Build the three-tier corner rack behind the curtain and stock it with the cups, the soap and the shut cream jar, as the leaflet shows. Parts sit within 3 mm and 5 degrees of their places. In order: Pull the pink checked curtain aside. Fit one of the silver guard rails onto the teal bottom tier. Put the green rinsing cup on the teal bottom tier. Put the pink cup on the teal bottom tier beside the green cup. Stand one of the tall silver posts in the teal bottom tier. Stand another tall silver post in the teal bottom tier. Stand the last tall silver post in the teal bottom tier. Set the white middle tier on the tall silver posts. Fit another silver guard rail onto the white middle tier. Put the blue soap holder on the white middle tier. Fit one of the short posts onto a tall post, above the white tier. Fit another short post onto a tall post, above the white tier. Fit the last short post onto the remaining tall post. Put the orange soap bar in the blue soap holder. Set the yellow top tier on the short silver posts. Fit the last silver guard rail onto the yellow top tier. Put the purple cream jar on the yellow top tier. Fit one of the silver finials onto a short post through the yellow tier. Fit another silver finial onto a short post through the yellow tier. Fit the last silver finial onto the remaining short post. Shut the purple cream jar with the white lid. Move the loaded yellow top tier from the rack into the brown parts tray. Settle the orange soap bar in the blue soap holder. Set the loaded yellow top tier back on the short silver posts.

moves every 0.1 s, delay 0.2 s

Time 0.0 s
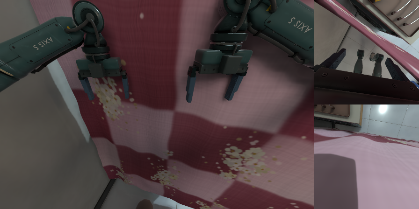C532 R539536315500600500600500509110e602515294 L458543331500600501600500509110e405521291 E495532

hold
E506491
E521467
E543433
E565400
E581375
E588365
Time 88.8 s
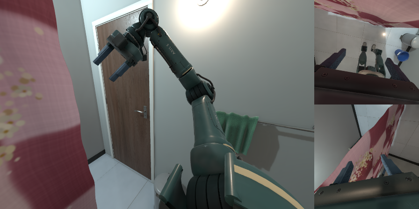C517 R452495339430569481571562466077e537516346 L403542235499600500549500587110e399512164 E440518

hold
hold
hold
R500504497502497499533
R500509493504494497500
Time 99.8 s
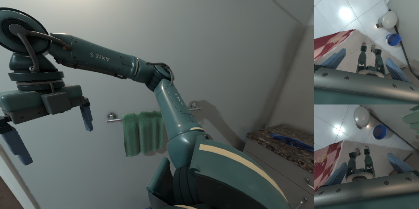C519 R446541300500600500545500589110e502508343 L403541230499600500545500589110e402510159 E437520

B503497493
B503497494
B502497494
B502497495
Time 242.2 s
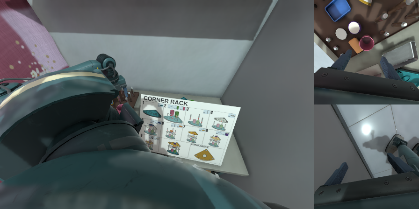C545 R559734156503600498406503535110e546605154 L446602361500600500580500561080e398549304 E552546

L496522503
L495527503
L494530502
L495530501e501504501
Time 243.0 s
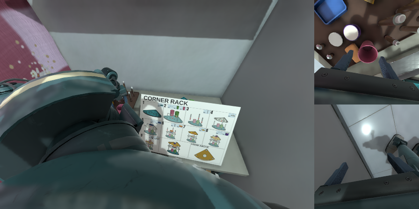C545 R559734156503600498406503534110e545605154 L443620363500600500580500561072e398549306 E552546

Re501500502 L500508500
L500502500500500500500
hold
hold
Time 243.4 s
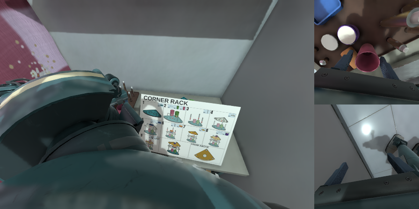C545 R559734156503600498406503534110e546605154 L443627363500600500580500560072e399550308 E552546

hold
L500500500500500500497
L500500500500500500497
L500500500500500500497
hold
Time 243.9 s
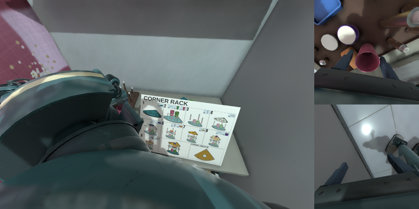C545 R559735156503600498406503535110e546605155 L443628363500600500580500560069e399550308 E552546

L500500500500500500497
hold
L500500500500500500497
hold
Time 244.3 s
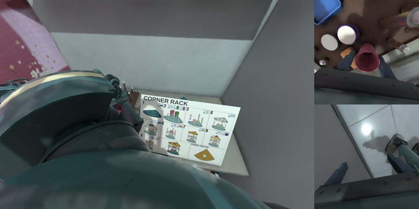C545 R559735156503600498406503535110e546605155 L443628363500600500580500560063e399550308 E552546

L500500500500500500497
hold
L500500500500500500497
hold
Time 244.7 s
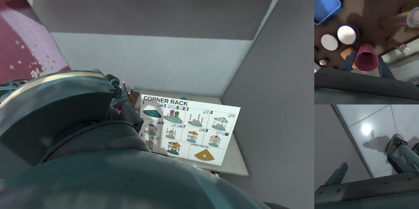C545 R559735156503600498406503535110e546605155 L443628363500600500580500560057e399550308 E552546

L500500500500500500497
L500500500500500500497
L500500500500500500497
L500500500500500500497
L500500500500500500497
L500500500500500500497
L500500500500500500497
L501495500500500500497
L501487501500500500497
L502475500500500500497e498499495
L503463499500500500497e497499493
L504457499500500500497e497498495
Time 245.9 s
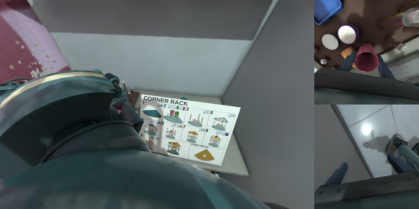C545 R559735156503600498406503535110e546605155 L443625363500600500580500561057e399549307 E552546

L506458500500500501497e499496500
L510463502500500501497e502496507
L518469506500498500497e506496515
L526478509500496500500e510496524
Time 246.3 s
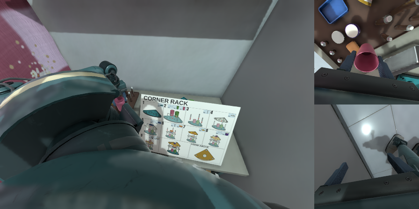C545 R559734156503600498406503535110e546605155 L445609363500600501580500561057e398549306 E552546

L533485513500495500500e515493531
L537490516500494500500e518491535
L539492517500494500500e521490535
L540494514500494500500
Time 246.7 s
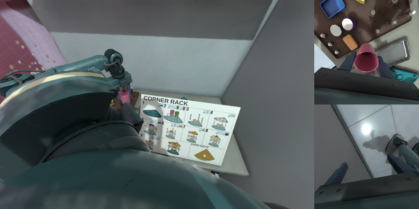C545 R559735156503600498406503535110e546605155 L455598367499600501577500564057e402547315 E552546

L542495512500494499500
L544497509500494500500
L545498507500494500500
L545499504501494500500
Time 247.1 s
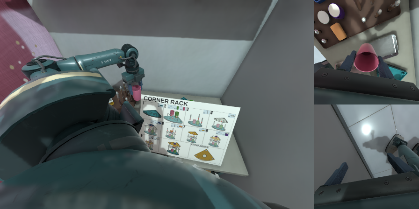C545 R559735156503600498406503535110e546606155 L472596373499600500570501571057e412542329 E552546

L544499502501494499500
L544500501500494499500
L544502501500494499500
L544502500500494500500
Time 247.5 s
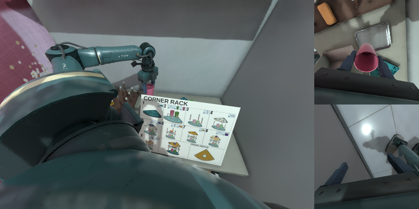C545 R559735156503600498406503535110e546606155 L491595375499600501564500577057e425536341 E552546

L544501498500494500500
L545501498500494500500e539489514
L545502499500494499500e542489512
L546502501501494499500
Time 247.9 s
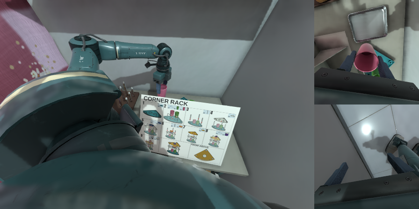C545 R559735156503600498406503535110e546606155 L510596375499600500556501583057e441531349 E552546

L544504500501494500500
L538512499500495500500
L529524500
L520534500
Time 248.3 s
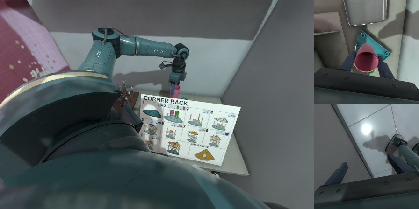C545 R559734156503600498406503534110e545605154 L529597374499600500549500587057e459527354 E552546

L512541499
L506539498
L502531498
L501519499
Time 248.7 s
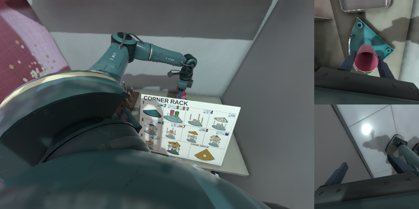C545 R559734156503600498406503535110e545605154 L539610374499600500547501588057e471532355 E552546

L500508500
L500502500
hold
hold
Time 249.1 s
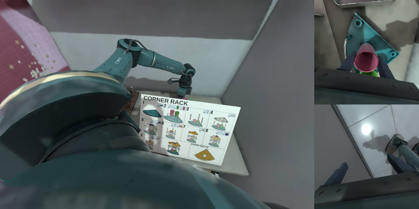C545 R559734156503600498406503535110e545605154 L540619373499600500547500588057e473536355 E552546

L500501500
L499503500
L499504499
L499504500
L499504500
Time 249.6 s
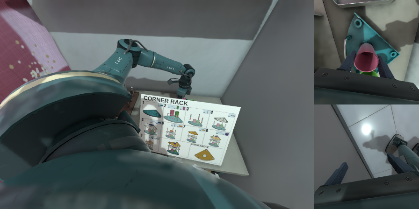C545 R559734156503600498406503535110e545605154 L540620374499600500547500588057e473536355 E552546

L499504500
L499504500
L500504500
L500504500
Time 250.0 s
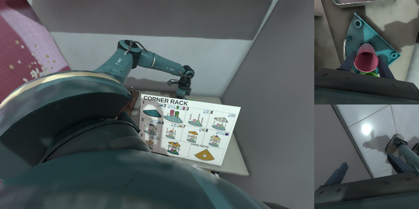C545 R559734156503600498406503535110e545605154 L539622373499600500547500588057e473537355 E552546

L500503500
L500503500
L500503500
L500503500
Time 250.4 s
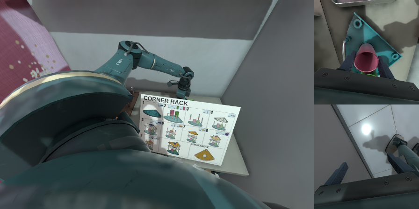C545 R559734156503600498406503535110e545605154 L539623373499600500547501588057e474538355 E552546

L500503499
L500504499
L500505499
L500500500
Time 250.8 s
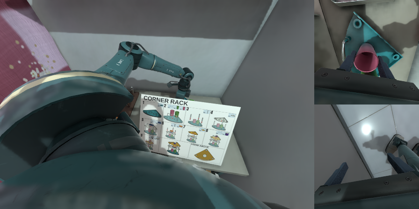C545 R559734156503600498406503535110e546605154 L539624373499600500547500588057e474538355 E552546

hold
hold
hold
hold
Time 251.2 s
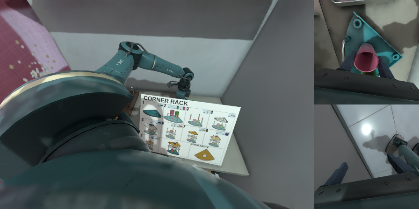C545 R559734156503600498406503534110e545605154 L539624373499600500547500588057e474538355 E552546

hold
L500500499500500500517
hold
hold
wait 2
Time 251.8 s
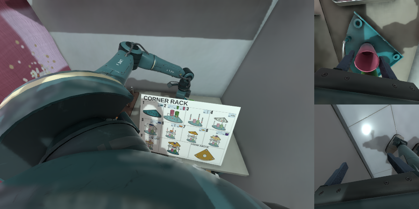C545 R559734156503600498406503535110e545605154 L539624373499600500547500588070e474538355 E552546

hold
L500491500
L500481500
L500469500
L498462500
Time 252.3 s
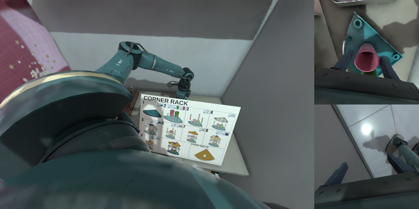C545 R559734156503600498406503535110e545605154 L539623373499600500547500588074e473538355 E552546

L493461501
L486466502500501500500
L477472505500503500500
L469477506500505500500
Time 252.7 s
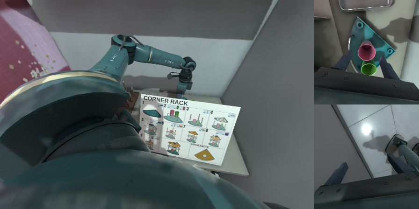C545 R559734156503600498406503535110e545605154 L538609373499600500547500588074e468532355 E552546

L462484506500506500500
L458488506500506500500
L457490506500506501500
L457491506500506501500
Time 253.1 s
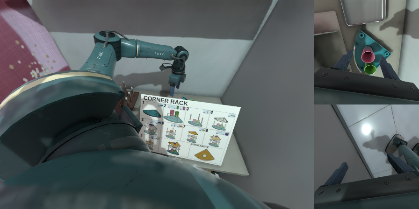C545 R559734156503600498406503535110e545605154 L525598375500600501552499585074e455530353 E552546

L457491506499506500500
L457491506499506500500
L457491507500506501500
L456492507500506501500
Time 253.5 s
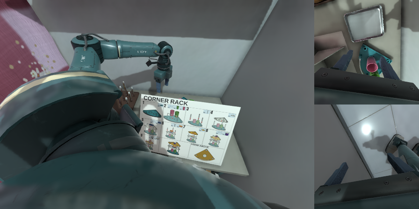C545 R559734156503600498406503535110e545605154 L507594378500600501560499580074e438532349 E552546

L455493507500506500500
L454494506500506500500
L454496504500505500500
L455498503500505501500e476513479
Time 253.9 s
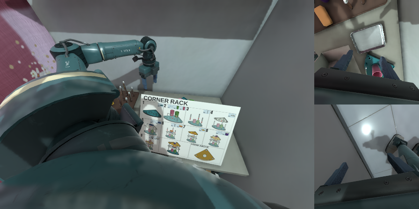C545 R559734156503600498406503535110e545605154 L488591381500600501567500575074e425535341 E552546

Re500500500 L456498502500505501500e479514479
L455498502500505501500e480513479
Re501500502 L455500500500504500500e481511478
L455502499500504500500e483511477
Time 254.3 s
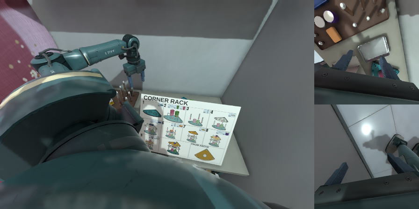C545 R559734156503600498406503535110e545605154 L469589383500600501572499569074e414540332 E552546

L456500500500505500500e485509479
L456499500500505501500e488507482
L464499501500504501500
L476500501500503501500
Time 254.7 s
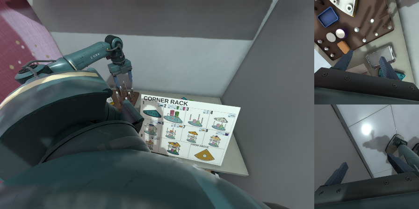C545 R559734156503600498406503535110e545605154 L450590383500600501577499564074e407545322 E552546

L488500501
hold
hold
hold
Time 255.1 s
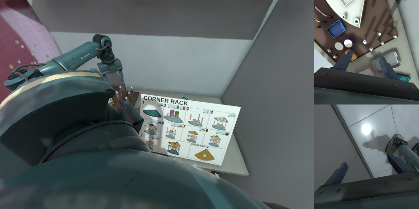C545 R559734156503600498406503535110e545605154 L439589383500600501580500560074e404546318 E552546

hold
L499506501500500500462
L497513501
L495521502
L494525503e499504497
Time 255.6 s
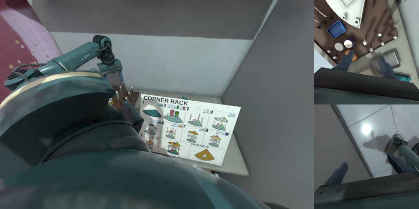C545 R559734156503600498406503535110e545605154 L438590383499600501580500560064e404546318 E552546

L493527503e500505498
L494528502e500504498
L495528501
L497528501
